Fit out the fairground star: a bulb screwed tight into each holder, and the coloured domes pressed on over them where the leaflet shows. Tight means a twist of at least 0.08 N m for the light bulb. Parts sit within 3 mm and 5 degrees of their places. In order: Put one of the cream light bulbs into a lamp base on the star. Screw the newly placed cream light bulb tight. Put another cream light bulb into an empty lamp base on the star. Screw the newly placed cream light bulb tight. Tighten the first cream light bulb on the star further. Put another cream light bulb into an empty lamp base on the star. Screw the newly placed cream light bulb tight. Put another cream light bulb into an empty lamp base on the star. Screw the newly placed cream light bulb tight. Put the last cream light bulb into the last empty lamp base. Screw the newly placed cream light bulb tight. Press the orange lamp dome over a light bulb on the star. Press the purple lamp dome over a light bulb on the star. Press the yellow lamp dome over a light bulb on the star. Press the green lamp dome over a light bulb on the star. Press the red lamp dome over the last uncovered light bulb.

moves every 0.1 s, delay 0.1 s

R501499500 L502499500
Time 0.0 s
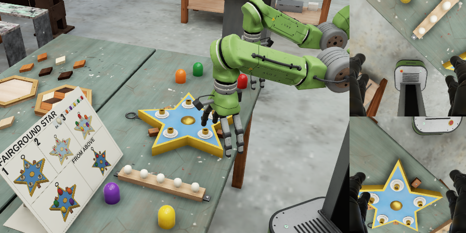C535 R565685575500600501538501407126t518426647i518574647m482574647r482426647e637648581 L529672468500600500462500592126t518574647i518426647m482426647r482574647e603627479

B502500497
B508502489
B516503478
B523504467
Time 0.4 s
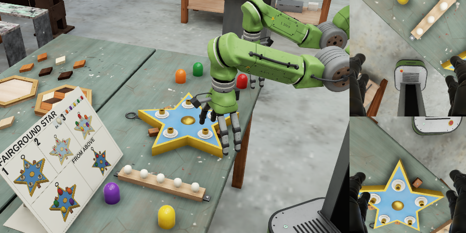C535 R564684577499600501535501406126t518426647i518574647m482574647r482426647e634648580 L525672471499600500465500594126t518574647i518426647m482426647r482574647e598626480

B530505457
B537506448
B543506441
B547507435
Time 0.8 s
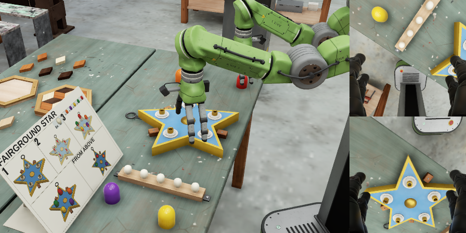C535 R555685586500600501520501402126t518426647i518574647m482574647r482426647e627648578 L501672487500600500480500598126t518574647i518426647m482426647r482574647e576626484

B550507430
B551507428
B552507426
B551507427
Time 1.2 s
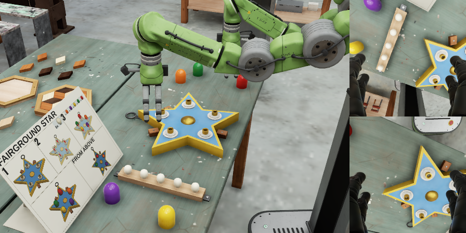C535 R548685600500600501498501400126t518426647i518574647m482574647r482426647e616648577 L472672515500600500502500600126t518574647i518426647m482426647r482574647e545627497

B550506430
B547506434
B543506439
B538506446
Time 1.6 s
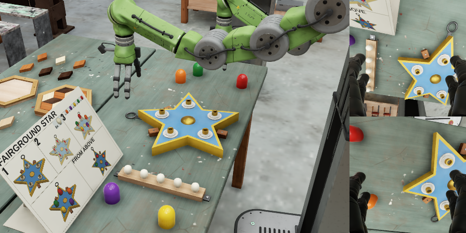C535 R543685615500600501478501403126t518426647i518574647m482574647r482426647e606648579 L452673548500600500522500598126t518574647i518426647m482426647r482574647e520627514

B532505455
B525504465
B517503475
B509502486
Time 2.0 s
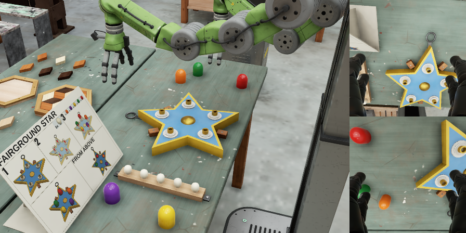C535 R542685624500600501466501406126t518426647i518574647m482574647r482426647e601648580 L444673568500600500533500594126t518574647i518426647m482426647r482574647e508627526

R503499498
hold
hold
hold
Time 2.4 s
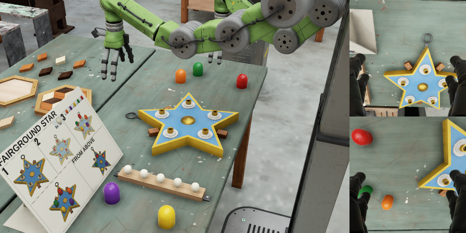C535 R543684624500600501466501406126t518426647i518574647m482574647r482426647e600648580 L445672568499600500533500594126t518574647i518426647m482426647r482574647e507627527

hold
hold
hold
hold
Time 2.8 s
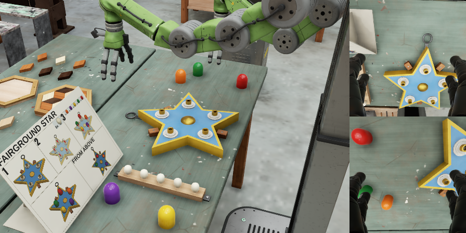C535 R542685624500600501466501406126t518426647i518574647m482574647r482426647e600648581 L444673568500600500533500594126t518574647i518426647m482426647r482574647e507626527

hold
hold
hold
hold
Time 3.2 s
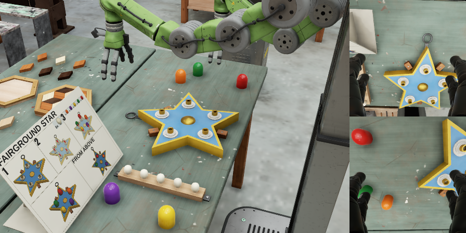C535 R543685624500600501466501406126t518426647i518574647m482574647r482426647e600648580 L444672568499600500533500594126t518574647i518426647m482426647r482574647e507627527

hold
hold
hold
hold
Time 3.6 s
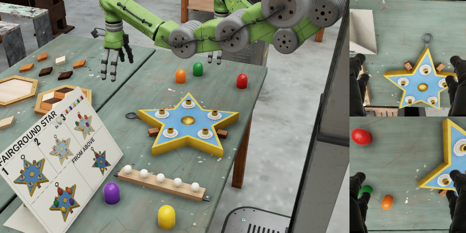C535 R542685624500600501466501406126t518426647i518574647m482574647r482426647e600648580 L444672568500600500533500594126t518574647i518426647m482426647r482574647e507627527

hold
hold
Lt500499500i500501500m500501500r500499500
L502499498500499500500t500495502i500507503m500507503r500493503
L503500497500497500500t500498500i500502500m500502500r500498500
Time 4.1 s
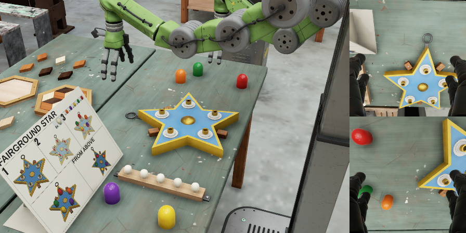C535 R543685624500600501466501406126t518426647i518574647m482574647r482426647e600648580 L444672568500600500533500594126t518573647i518427647m482427647r482573647e507627527

L503500496500496500500t500494502i500510503m500510503r500490503
L504499495500495500500t500483504i500526505m500526505r500474505
L505499494500494500500t500498499i500501499m500501499r500499499
L506500492500493500500t500497501i500505501m500505501r500495501
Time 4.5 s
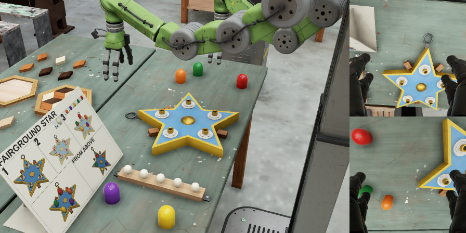C535 R543685624500600501466501406126t518426647i518574647m482574647r482426647e600648580 L446673566499600500526500597099t518560650i518445651m482445651r482555651e508629526

L506500492500491500500t500509496i500487495m500487495r500513495
L507501491500489500500t500500499i500499499m500499499r500501499
L507501490500489500500t500489501i500515501m500515501r500485501
L508501489500488500500t500498500i500497499m500497499r500503499
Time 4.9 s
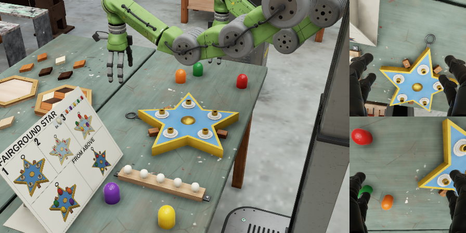C535 R543685624500600501466501406126t518426647i518574647m482574647r482426647e600648580 L448673564499600500513500599113t518566647i518437648m482437648r482563648e511633523

L508502488500486499500t500501499i500495498m500495498r500505498
L509502487500485499500i500491497m500491497r500509497
L510503486500484500500t500501499
L510503486500482500500t500496500i500502500m500502500r500498500
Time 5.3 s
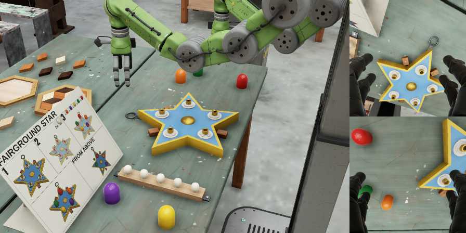C535 R543685624500600501466501406126t518426647i518574647m482574647r482426647e600648580 L451674559499600500491500600112t518564647i518436647m482436647r482564647e514638520

L510504485500481500500t500490501i500511502m500511502r500489502
L509504484499482499500t500498500i500500499m500500499r500500499e508502490
L508505483499482499500t500494500i500507501m500507501r500493501
L507505483500481500500t500503499i500497499m500497499r500503499e509502489
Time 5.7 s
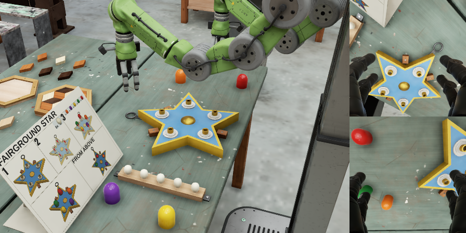C535 R542684624500600501466501406126t518426647i518574647m482574647r482426647e600648580 L455676551499600500460500592101t518558647i518441647m482441647r482559647e518640515

L507506483500481500500t500497500i500508501m500508501r500492501
L507506483500482500500t500487500i500523500m500523500r500477500e509501490
L507506484500482500500t500500499i500498499m500498499r500502499
L507506484500481499500t500496500i500504500m500503500r500497500e509501491
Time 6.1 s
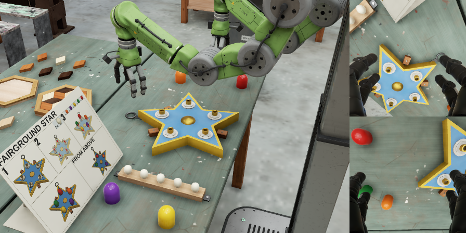C535 R543685624500600501466501406126t518426647i518574647m482574647r482426647e600648580 L458679545499600500439500579081t518550648i518454648m482454648r482546648e523642510

L506507484500481499500t500507499i500489498m500489498r500511498
L505508484499482500500e508501491
L505508483499482500500t500502500i500496499m500497499r500503499
L504507483500481500500
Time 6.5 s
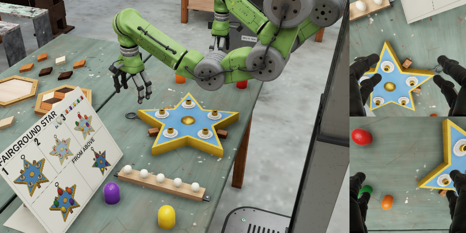C535 R543685624500600501466501406126t518426647i518574647m482574647r482426647e600648581 L460682538500600499419500558094t518556647i518445647m482445647r482555647e527643506

L503507484500481500500t500498500i500501500m500501500r500499500
L503508484500482500500
L503508483500482500500t500497500i500502500m500502500r500498500
L502508484500481500500t500496500i500505500m500505500r500495500
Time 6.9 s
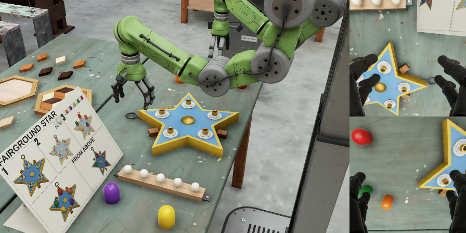C535 R543685624500600501466501406126t518426647i518574647m482574647r482426647e600648581 L461686531500600500404500529092t518553647i518446647m482446647r482554647e529647502

L502508484500481500500t500488500i500517500m500517500r500483500
L502509484500482500500t500499500i500502500m500502500r500498500
L501509485499482500500t500492500i500514500m500514500r500486500
L501509485499481500500t500504500i500495500m500495500r500505500
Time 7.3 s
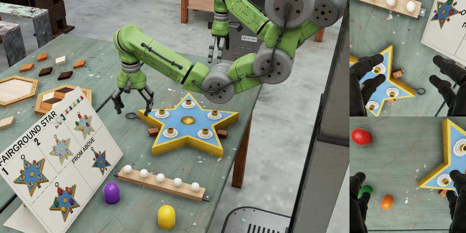C535 R543685624500600501466501406126t518426647i518574647m482574647r482426647e600648581 L462690525500600500400500504076t518547647i518455647m482455647r482545647e531651499

L501509485500481500500i500497500m500497500r500503500
L500509484500482500500t500503500
L500509484500482500500t500499500i500499500m500499500r500501500
L500509485500481500500
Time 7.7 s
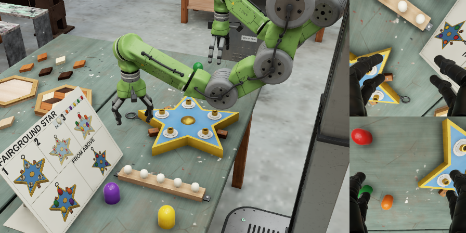C535 R543685624500600501466501406126t518426647i518574647m482574647r482426647e600648581 L461694517500600500404500472080t518548647i518452647m482453647r482547647e533654497

L500510485500481500500t500497500i500502500m500502500r500498500
L498509485500482500500t500496500i500505500m500505500r500495500
L498510485500482500500t500488499i500516499m500516499r500484499
L498510485500481500500t500500499i500501500m500501500r500499500
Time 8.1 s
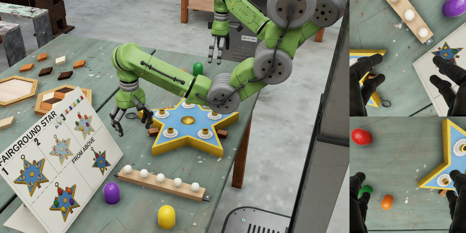C535 R543685624500600501466501406126t518426647i518574647m482574647r482426647e600648581 L460698512501600500414500449073t518545647i518455647m482456647r482544647e533656494

L499510485500481500500t500491499i500513498m500513498r500487498
L499509486499483501500t500503500i500495500m500495500r500505500
L498508487499484501500t500500501i500498500m500498500r500502500
L498507489500484500500
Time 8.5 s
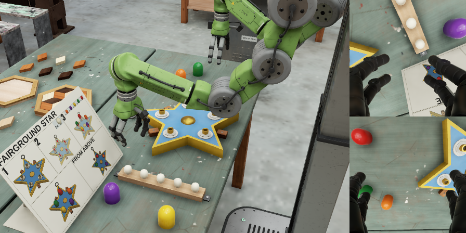C535 R542685624500600501466501406126t518426647i518574647m482574647r482426647e600648581 L459703505500600500431500428060t518539646i518463646m482463646r482537646e534657492

L499508490500485500500t500499500i500499500m500499500r500501500
L499507490500487500500t500499500
L498506491500489500500t500498500i500502500m500502500r500498500
L498505492500490501500t500496499i500507499m500507499r500493499
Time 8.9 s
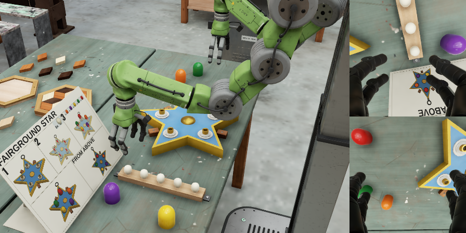C535 R542685624500600501466501406126t518426647i518574647m482574647r482426647e600648581 L458707501501600500450500413064t518540647i518460647m482460647r482540647e533658491

L500505492500491501500t500498500i500502500m500502500r500498500
L500504493500492500500t500494499i500507499m500507499r500493499
L500503495500493500500t500490499i500513498m500513498r500487498
L500502497500495500500t500499500i500502500m500502500r500498500
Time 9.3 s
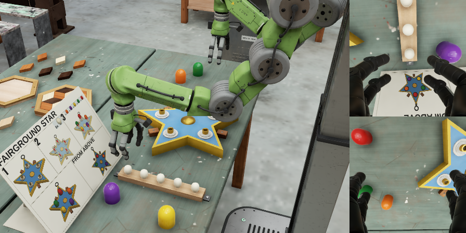C535 R543685624500600501466501406126t518426647i518574647m482574647r482426647e600648581 L457709498501600500460500408054t518536646i518465646m482465646r482535646e533659490

L500502497500496500500t500501501
L500501498500497500500
L500500499
hold
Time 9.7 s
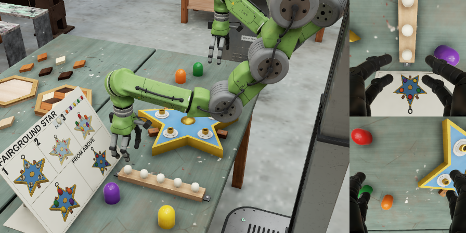C535 R542685624500600501466501406126t518426647i518574647m482574647r482426647e600648581 L457710497501600500465500406052t518535647i518467646m482467646r482533646e533659490

hold
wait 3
L502498499
hold
L501499500
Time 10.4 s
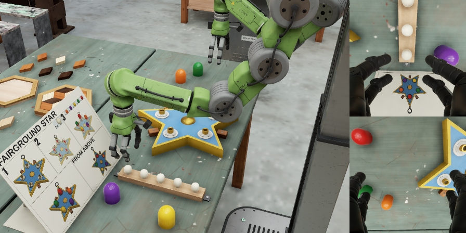C535 R543685624500600501466501406126t518426647i518574647m482574647r482426647e600648581 L457710497501600500465500406052t518535647i518466646m482466646r482534646e533659490

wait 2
L501502500t500498499i500502500m500502500r500498500
L501505500t500493499i500509499m500509499r500491499
L501509501t500495499i500505500m500504500r500496500
L500513501t500496500i500504500m500504500r500496500
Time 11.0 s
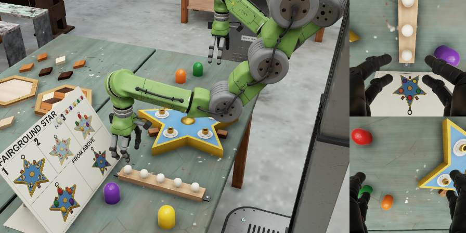C535 R542685624500600501466501406126t518426647i518574647m482574647r482426647e600648581 L457711497501600500465500406044t518531646i518470646m482471646r482530646e533659490

L500519501t500496501i500503501m500503501r500497501
L500523501500499501500i500504501m500504501r500496501
L500524501t500496500i500504500m500504500r500496500
L501523501t500495500i500505500m500505500r500495500
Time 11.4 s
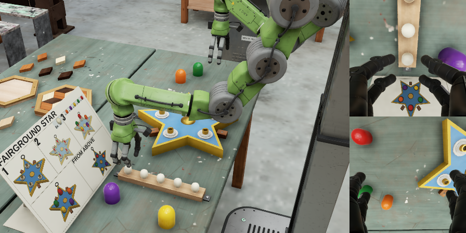C535 R542685624500600501466501406126t518426647i518574647m482574647r482426647e600648581 L457721498501600500466500406036t518526647i518474647m482474647r482526647e533660490

L501520501t500495499i500506499m500506499r500494499
L501516500t500490497i500513496m500513496r500487496
L501510500t500498499i500502499m500502499r500498499
L501506500t500501501i500498501m500498501r500502501
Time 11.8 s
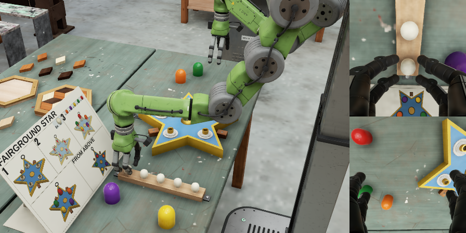C535 R542685624500600501466501406126t518426647i518574647m482574647r482426647e600648581 L456729498501600500466500406019t518518645i518483645m482483645r482517645e533660490

hold
hold
hold
Lt500497500i500502500m500502500r500498500
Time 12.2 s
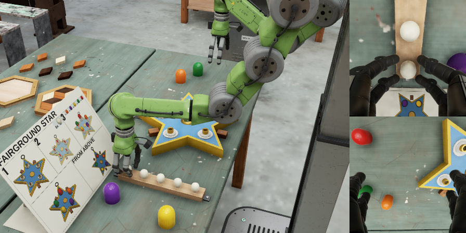C535 R543685624500600501466501406126t518426647i518574647m482574647r482426647e600648581 L456730498500600500466500406026t518521647i518479647m482479647r482521647e533660490

Lt500495500i500505500m500505500r500495500
Lt500495500
Lt500495500i500505500m500505500r500495500
Lt500495500i500505500m500505500r500495500
Lt500495500i500505500m500505500r500495500
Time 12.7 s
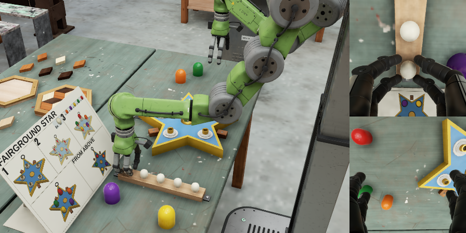C535 R542685624500600501466501406126t518426647i518574647m482574647r482426647e600648581 L456730498500600500466500406015t518515647i518484647m482484647r482516647e533660490

Lt500495500i500505500m500505500r500495500
Lt500495500i500505500m500505500r500495500
Lt500495500i500505500m500505500r500495500
Lt500495500i500505500m500505500r500495500
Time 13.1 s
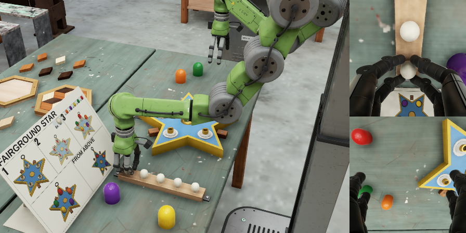C535 R542685624500600501466501406126t518426647i518574647m482574647r482426647e600648581 L456730498500600500466500406001t518508647i518491647m482490647r482510647e533660490

Lt500496500i500505500m500505500r500495500
Lt500496499i500506498m500506498r500494498
Lt500489495i500516493m500515493r500485493
Lt500482490i500524486m500524486r500476486
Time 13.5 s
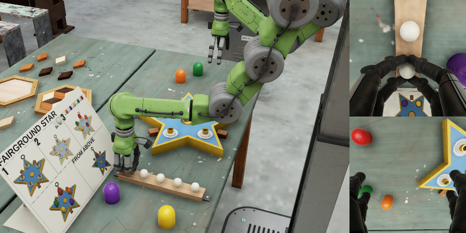C535 R543685624500600501466501406126t518426647i518574647m482574647r482426647e600648581 L456730498500600500466500406000t519506647i518493647m482493647r482507647e533660490

Lt500482490i500525486m500525486r500475486
hold
L501498499
L501496499
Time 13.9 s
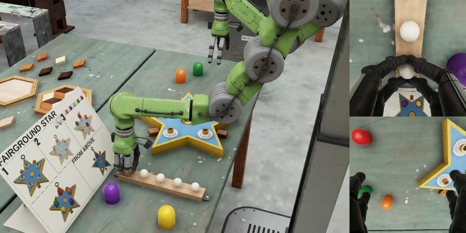C535 R542685624500600501466501406126t518426647i518574647m482574647r482426647e600648581 L456730498500600500466500406000t519504646i518494646m482495646r482505646e533660490

L501492500
L501488500
L500484500
L500482500
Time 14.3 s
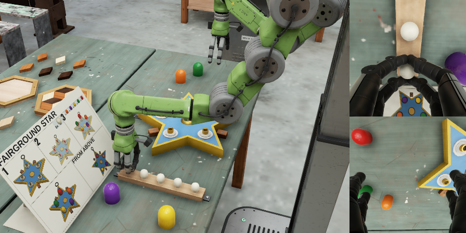C535 R542685624500600501466501406126t518426647i518574647m482574647r482426647e600648581 L456726498500600500466500406000t519504646i518494646m482495646r482505646e534660490

L501483500
L501486500
L501491500
L501494500
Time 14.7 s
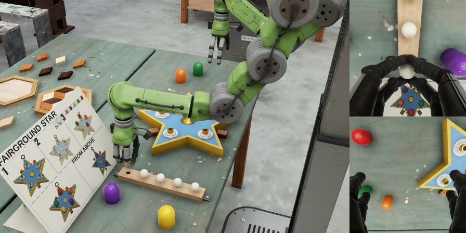C535 R543685624500600501466501406126t518426647i518574647m482574647r482426647e600648581 L456720498500600500466500406000t519504646i518494646m482495646r482505646e534660490

L501497500
hold
hold
L501497500
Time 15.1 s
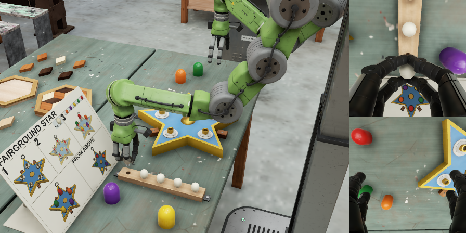C535 R542685624500600501466501406126t518426647i518574647m482574647r482426647e600648581 L456719498500600500466500406000t519504646i518494646m482495646r482505646e534659490

L501494501500498500500
L502491503500496500500
L504489507500494500500
L505487512500491500500
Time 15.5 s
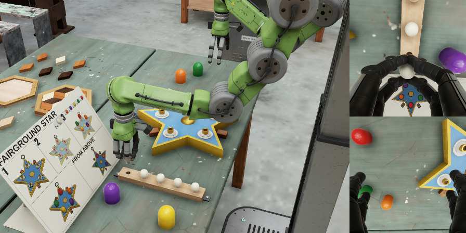C535 R542685624500600501466501406126t518426647i518574647m482574647r482426647e600648581 L457715500500600500472500404000t519504646i518494646m482495646r482505646e534659491

L507486518500489499500
L509486524500487500500
L511487530500486500500
L512489532500485499500
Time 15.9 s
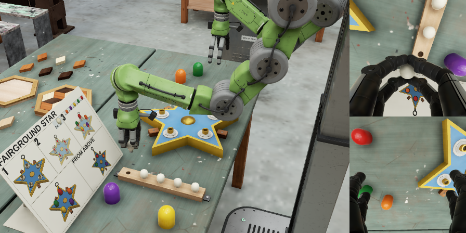C535 R542685624500600501466501406126t518426647i518574647m482574647r482426647e600648581 L460710510500600500490500400000t519504646i518494646m482495646r482505646e535659494

L512490533500483500500
L512491535500483500500
L512493535501484500500
L512494534501484500500
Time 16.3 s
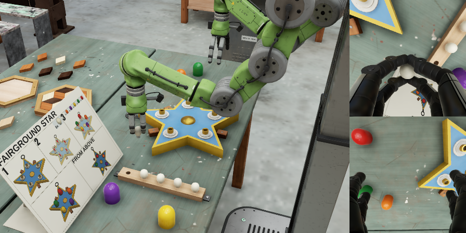C535 R543685624500600501466501406126t518426647i518574647m482574647r482426647e600648581 L465706525500600500516500401000t519504646i518494646m482495646r482505646e537659499

L512495534501483499500
L512495534501483500500
L513496534500484500500
L513497535500484500500
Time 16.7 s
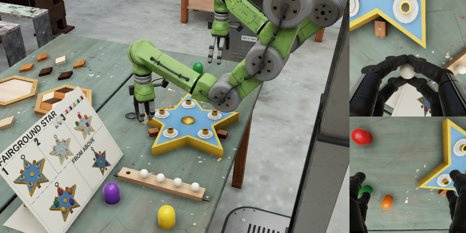C535 R543685624500600501466501406126t518426647i518574647m482574647r482426647e600648581 L470704540500600500540499408000t519504646i518494646m482495646r482505646e537659504

L513498535501483500500
L513499535501483500500
L513500535501483500500
L512501535501484500500
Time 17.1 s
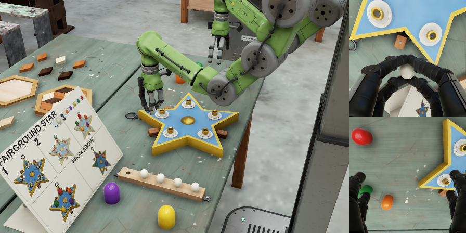C535 R543685624500600501466501406126t518426647i518574647m482574647r482426647e600648581 L476704558500600500565500424000t519504646i518494646m482495646r482505646e536657511

L512504534501484500500
L511506532501484500500
L510507530501484500500
L510509526501486500500
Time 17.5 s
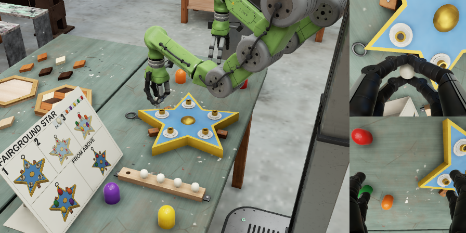C535 R543685624500600501466501406126t518426647i518574647m482574647r482426647e600648580 L480707571501600500579499439000t519504646i518494646m482495646r482505646e535655518

L508511520501488500500
L506511513501491501500
L504511508501493501500
L502509503501495500500
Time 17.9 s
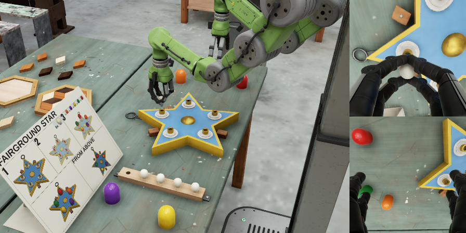C535 R543685624500600501466501406126t518426647i518574647m482574647r482426647e600648580 L483712578500600500587500452000t519504646i518494646m482495646r482505646e535653522

L501505500
L500502499500499500500
hold
hold
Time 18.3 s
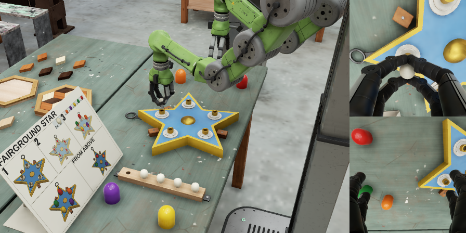C535 R543685624500600501466501406126t518426647i518574647m482574647r482426647e600648580 L483714579500600500589500454000t519504646i518494646m482495646r482505646e535653522

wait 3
L501499498
L500499497
L500499498
hold
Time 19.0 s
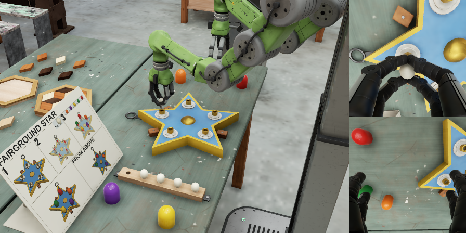C535 R543685624500600501466501406126t518426647i518574647m482574647r482426647e600648581 L482714578500600500589500454000t519504646i518494646m482495646r482505646e535653522

hold
L501500499
L501500499500499500500
L501501500
L501503501500498500500
